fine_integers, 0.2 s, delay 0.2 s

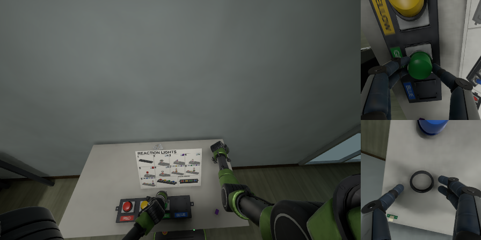R 553 -337 37, 0 0 -100, -43 90 -1, 70, tips 0 -44 145, 12 43 147, -12 43 147. L 267 93 59, -1 1 -100, 96 -26 -1, 39, tips 0 28 145, 12 -28 146, -12 -28 146. Base. Camera 110 -5 1025, 66 -4 -75, -6 -100 0
55286,-33709,3672,-6874,30624,-87,7004,0,-4421,14536,1151,4282,14667,-1152,4305,14684,26749,9341,5918,-24843,-18965,8,3873,0,2757,14474,1152,-2831,14643,-1152,-2821,14608,0,0,0

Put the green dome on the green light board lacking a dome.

55571,-33484,1523,-6889,30691,86,4569,0,-3221,14536,1152,3082,14667,-1151,3105,14684,26820,9323,5732,-24841,-18964,7,4453,0,3138,14497,1152,-3158,14653,-1152,-3145,14617,4,1,-5
